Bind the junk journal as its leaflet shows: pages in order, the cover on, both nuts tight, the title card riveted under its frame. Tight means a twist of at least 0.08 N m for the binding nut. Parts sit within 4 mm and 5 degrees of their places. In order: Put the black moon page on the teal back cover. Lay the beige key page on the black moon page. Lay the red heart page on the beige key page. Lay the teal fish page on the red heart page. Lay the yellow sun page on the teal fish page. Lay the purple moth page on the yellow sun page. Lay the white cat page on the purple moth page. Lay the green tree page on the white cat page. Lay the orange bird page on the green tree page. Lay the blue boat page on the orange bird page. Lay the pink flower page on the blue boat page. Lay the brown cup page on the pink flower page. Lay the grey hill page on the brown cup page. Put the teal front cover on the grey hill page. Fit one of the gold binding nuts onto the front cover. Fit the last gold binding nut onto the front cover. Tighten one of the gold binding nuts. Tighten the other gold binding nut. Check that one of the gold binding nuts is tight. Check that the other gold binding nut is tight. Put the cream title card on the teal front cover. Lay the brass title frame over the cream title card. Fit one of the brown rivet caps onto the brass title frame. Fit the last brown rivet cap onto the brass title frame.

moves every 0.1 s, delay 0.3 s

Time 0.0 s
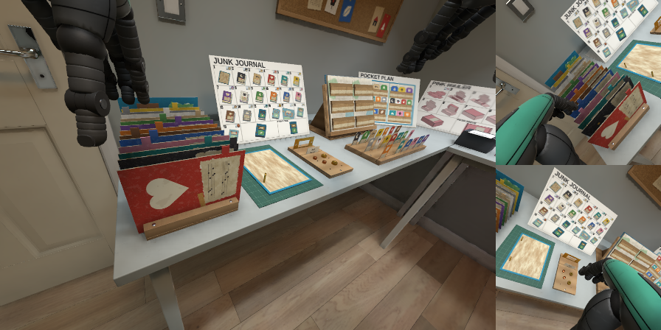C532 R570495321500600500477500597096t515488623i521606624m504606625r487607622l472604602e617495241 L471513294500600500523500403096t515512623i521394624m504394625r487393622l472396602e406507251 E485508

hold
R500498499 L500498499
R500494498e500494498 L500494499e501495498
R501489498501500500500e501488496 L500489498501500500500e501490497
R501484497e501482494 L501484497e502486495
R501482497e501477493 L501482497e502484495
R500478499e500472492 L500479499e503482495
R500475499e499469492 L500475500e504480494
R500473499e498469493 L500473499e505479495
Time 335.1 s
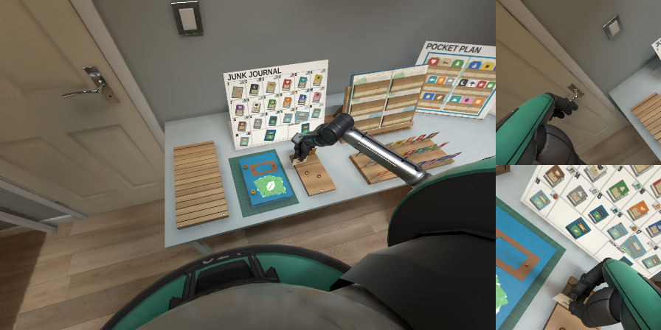C555 R546632350506597475475525593000t515540624i523552626m507553625r490540560l479540554e603578273 L410517312500600500524500403096t515512623i521394624m504394625r487393622l472396602e375520233 E486554

R454501497482498496500
R458505497483498496500i499497499r500501499l500501499
R469508497488499497500
R481508498493499499500
R492507499m499496498r499501499
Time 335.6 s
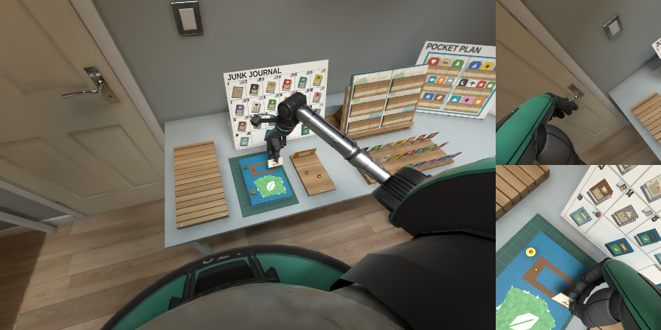C555 R525631348514584448474554580000t515540624i524552625m507553625r490541557l479541552e584583288 L410517312500600500524500403096t515512623i521394624m504394625r487393622l472396602e375520233 E486554

R498505499499500500500
R500504500
hold
R500500500501500500500
hold
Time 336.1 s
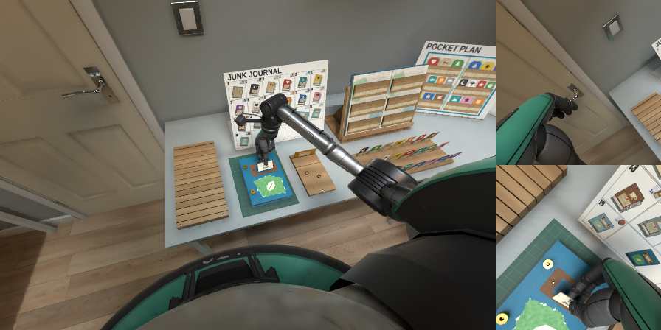C555 R517635346516578439474563574000t515540624i524552625m506553625r490542556l478542551e572584294 L410517312500600500524500403096t515512623i521394624m504394625r487393622l472396602e375520233 E486554

hold
R500502500499501498500
R499504501498503496500
R498504501498503496500
R498503501498503496500
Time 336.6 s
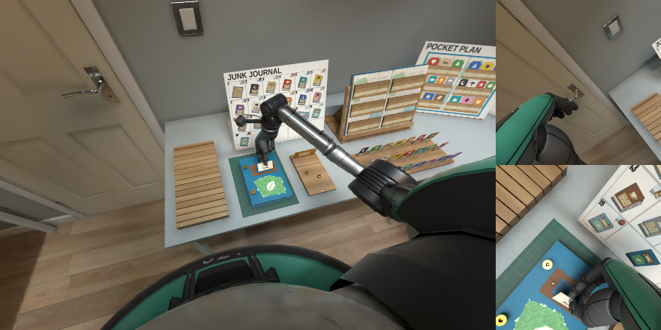C555 R518635347516578440474562574000t515540624i524552625m506553625r490542556l478542551e572584294 L410517312500600500524500403096t515512623i521394624m504394625r487393622l472396602e375520233 E486554

R498503501498503495500
R499504501499503495500
R500504501
R500504500
R499503500
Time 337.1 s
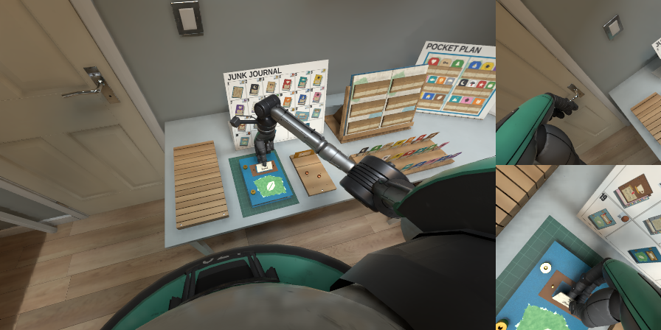C555 R517637347519574436484567573000t515540624i524552625m506553625r490542556l478542551e568583296 L410517312500600500524500403096t515512623i521394624m504394625r487393622l472396602e375520233 E486554

hold
hold
hold
R500500500499501500500
R500501501
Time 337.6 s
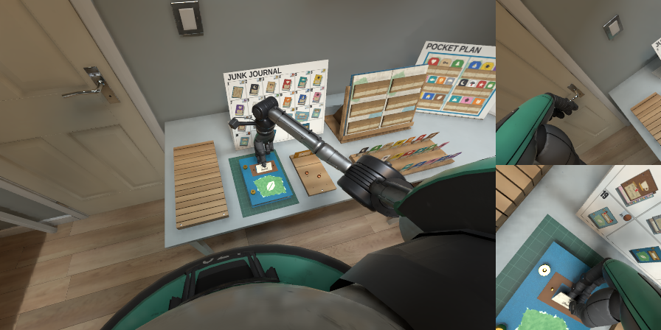C555 R516639347519574436486567573000t515540624i524552625m506553625r490542556l478542551e566583296 L410517312500600500524500403096t515512623i521394624m504394625r487393622l472396602e375520233 E486554

hold
Rt501505498i499498499m500498499
Rt500502500i500499500m500499500
Rt500499500i500501500m500501500
Ri500502500m500502500
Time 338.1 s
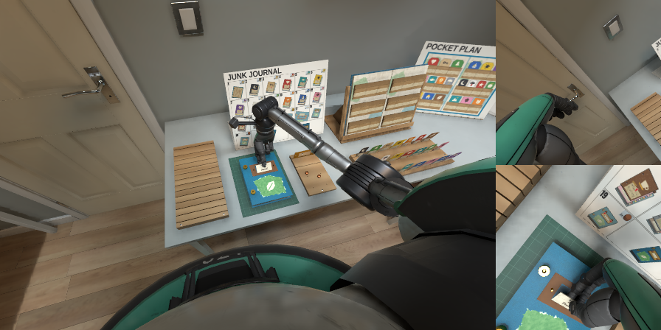C555 R516639347519574435486568572000t515540624i524552625m506553625r490542556l478542551e566583297 L410517312500600500524500403096t515512623i521394624m504394625r487393622l472396602e375520233 E486554

Rt500499500i500503500m500503500
Rt500498499i500503500m500504500
Ri500502500m500505501
Rm500506501
Ri500501500m500506502
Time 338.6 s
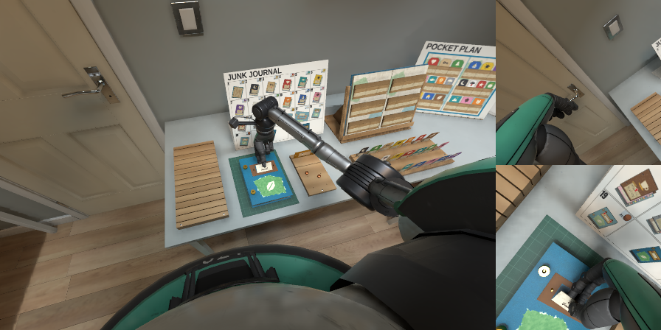C555 R516639347519574435486568572001t514538624i524554625m506553624r490542556l478542551e566583297 L410517312500600500524500403096t515512623i521394624m504394625r487393622l472396602e375520233 E486554

R500499502m500507502
R499498504m500507503
R498498506t500501501m500505502
R498499506
R498499506
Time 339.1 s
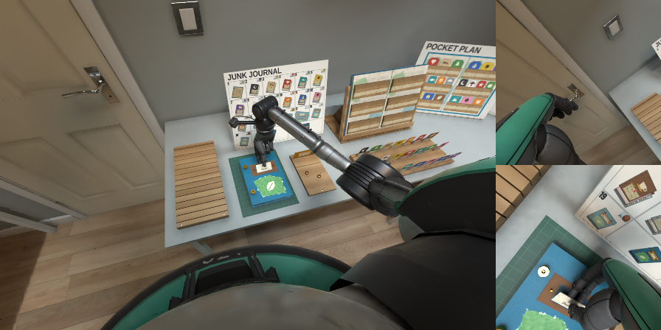C555 R516638348519574435486567573006t514536624i524556625m506557624r490542556l478542551e566583297 L410517312500600500524500403096t515512623i521394624m504394625r487393622l472396602e375520233 E486554

R499497506
R499494505m500501501
R500492504501500500500t500497500i500503500m500500499r500499502l500499502
R507491504504500501500i500504500r500499504l501497503
R517490504508500502500t501497500m501500499l501498505
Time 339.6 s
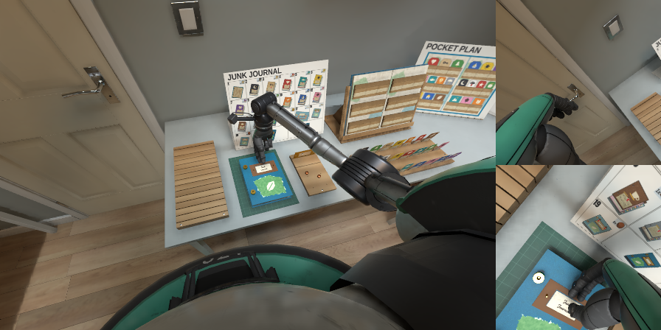C555 R515637351519574435486568572007t514537625i524556625m506561626r490542556l478542551e563581299 L410517312500600500524500403096t515512623i521394624m504394625r487393622l472396602e375520233 E486554

R527489504511499504500r500499506
R534487506514499505500
R537487507515500505500r500500504l500500502
R537489506515500505500r500500502
R537491505516499505500r500500502l500500502
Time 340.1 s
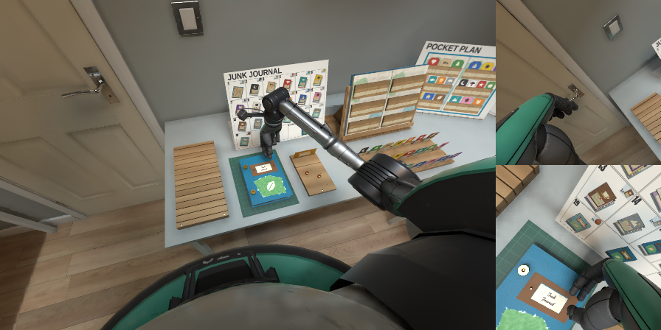C555 R524632354516582446483557581012t515534625i524560625m506560625r490540563l479539557e572582296 L410517312500600500524500403096t515512623i521394624m504394625r487393622l472396602e375520233 E486554

R537492505516499505500
R537495505515499505500
R536498505515500505500
R536501506516500505500e533482472
R535503506515499504500
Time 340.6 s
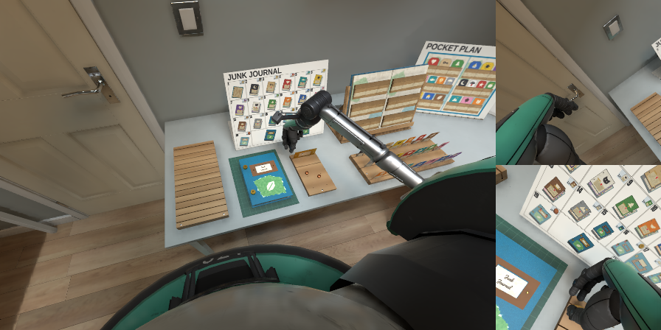C555 R543627358508596473478528593012t515534624i524560625m507560625r490540566l478539559e595579283 L410517312500600500524500403096t515512623i521394624m504394625r487393622l472396602e375520233 E486554

R527506505511499503500
R518508503508500503500
R509507502
R503506500
R501504500
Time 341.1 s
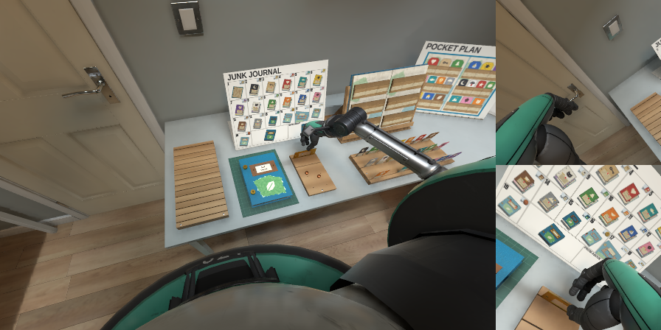C555 R560629362501600497476503597012t515534624i524560625m507560625r490540566l478539559e610571269 L410517312500600500524500403096t515512623i521394624m504394625r487393622l472396602e375520233 E486554

hold
hold
R500500500
hold
hold
R499507501
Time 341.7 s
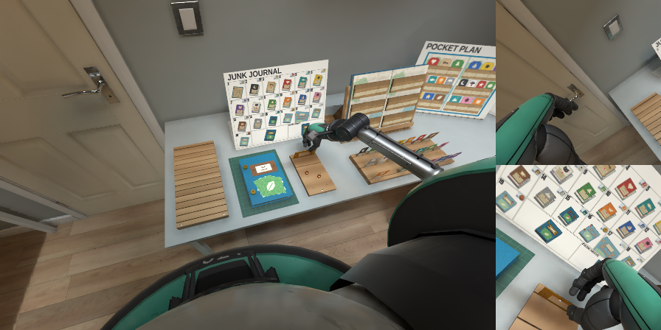C555 R561631362500600499476501597012t515534624i524560625m507560625r490540566l478539559e611571267 L410517312500600500524500403096t515512623i521394624m504394625r487393622l472396602e375520233 E486554

R499514501
R499515501
R499511500
R498507500501500500500
R499504501
R500502500
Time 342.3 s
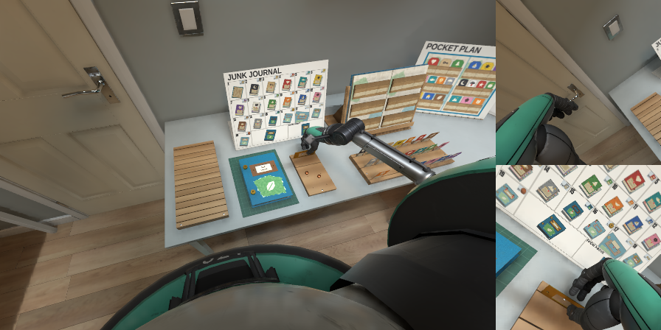C555 R561637363500600499476501597012t515534624i524560625m507560625r490540566l478539559e609573267 L410517312500600500524500403096t515512623i521394624m504394625r487393622l472396602e375520233 E486554

hold
R500500500
Rt500503500i500497500m500498500
Rt500505500i500495500m500495500
Rt500505500i500495500
Rt500505500i500495500m500495500
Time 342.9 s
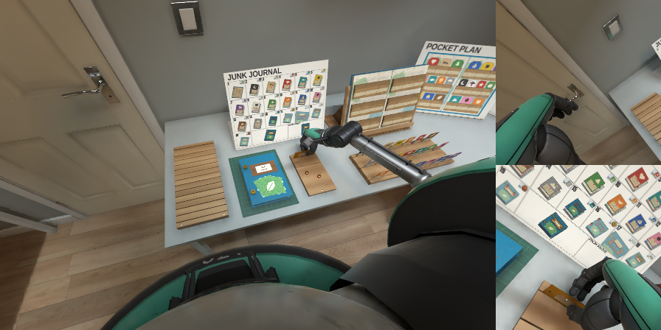C555 R561638363500600500476500597012t515534624i524560625m507560625r490540566l478539559e608575267 L410517312500600500524500403096t515512623i521394624m504394625r487393622l472396602e375520233 E486554

Rt500505500i500495500m500495500
Ri499496500m500495500
Rt500504498i499498499m500499499r500500499
Rt501509496i499497498m499498498r500500497l501500498
Rt501510496
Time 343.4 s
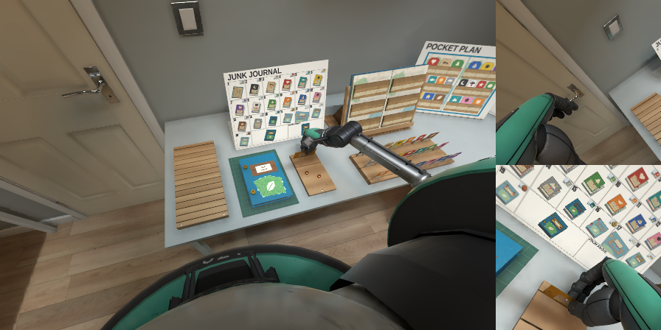C555 R561638363500600500476500597000t515540625i524553626m507553626r490540566l478539559e608575267 L410517312500600500524500403096t515512623i521394624m504394625r487393622l472396602e375520233 E486554

R500495500i499496498m499496498r500500497l501501497
R498489499499500500500r500500497
R491483498495500499500r500500497l500500498
R483480498491499498500i499495499r500500497l500500498
R474484496486499497500
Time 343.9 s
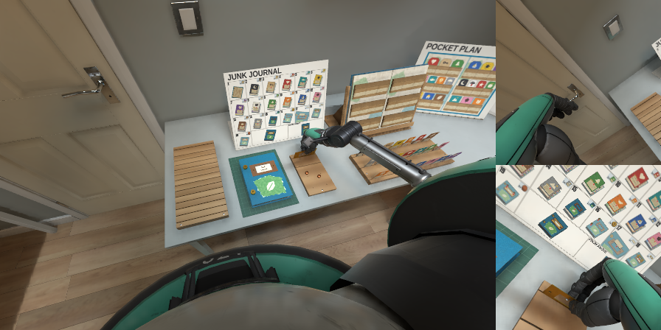C555 R561638363500600500476500597000t515541624i524553625m506554625r490540563l479540557e609574267 L410517312500600500524500403096t515512623i521394624m504394625r487393622l472396602e375520233 E486554

R468489494482499496500r500501497l500501498
R465492494481498496500
R465494493481498496500r500501498l500501498
R465496492481498496500
R464498492481498496500
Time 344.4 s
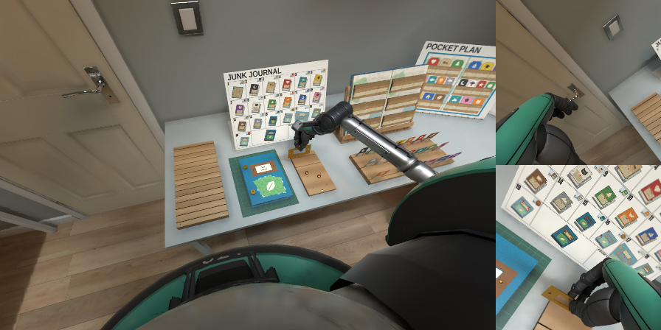C555 R548629360505597477475524594000t515541624i524553626m506553625r490541558l478541553e599577280 L410517312500600500524500403096t515512623i521394624m504394625r487393622l472396602e375520233 E486554

R463500492481498495500r500501499l500501499
R463502492481498495500
R465505493482499496500
R467508493483499496500
R475510494487499497500
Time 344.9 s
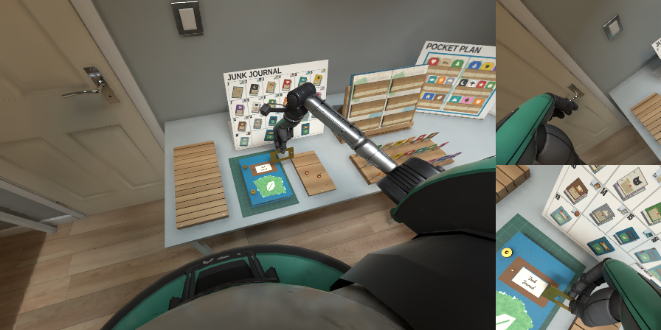C555 R529628354514582445475557578000t515541624i524553626m506553625r490542557l478542551e578579296 L410517312500600500524500403096t515512623i521394624m504394625r487393622l472396602e375520233 E486554

R484511497492499498500
R492509498496499499500
R497506499
hold
R501502500
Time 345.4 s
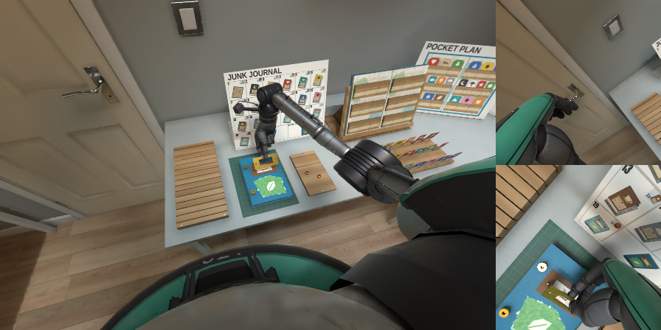C555 R516632351519565427478576561000t515541624i524553626m506553625r490542556l478542551e562577303 L410517312500600500524500403096t515512623i521394624m504394625r487393622l472396602e375520233 E486554

hold
hold
hold
R500502500499502498500
R499504500498505496500t500508498m500496498r499501499
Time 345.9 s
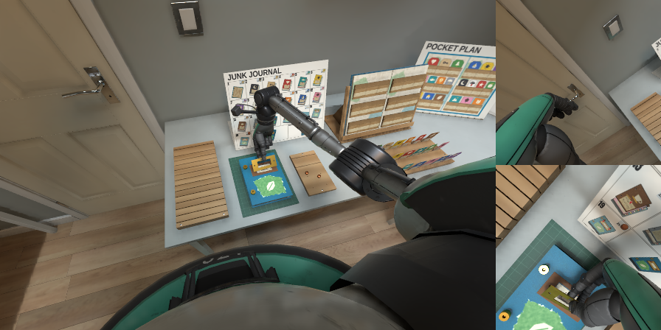C555 R516634351520565427478576561000t515541624i524553626m506553625r490542556l478542551e561578303 L410517312500600500524500403096t515512623i521394624m504394625r487393622l472396602e375520233 E486554

R498505501497505495500
R499505501498504496500
R500505500499503497500
R500504499
hold
R500501500
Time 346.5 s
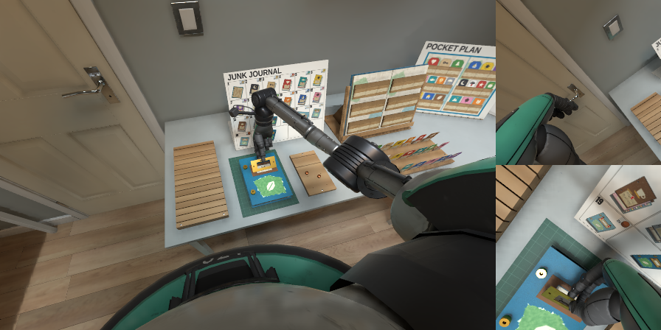C555 R516636351518561423486579560000t515541625i524552626m506553625r489543556l478542551e558577304 L410517312500600500524500403096t515512623i521394624m504394625r487393622l472396602e375520233 E486554

hold
hold
hold
R500499500
R500499501500501500500
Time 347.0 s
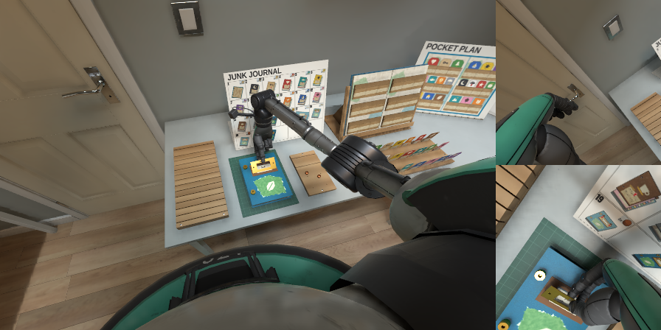C555 R516637351518561423488579560000t515541625i524553626m506553625r489543556l478542551e557577304 L410517312500600500524500403096t515512623i521394624m504394625r487393622l472396602e375520233 E486554

hold
Rt501506498i499496498m500497499
Rt500502499i500499499m500499499
Rt500499500i500501500m500501500
Rt500499500i500501500
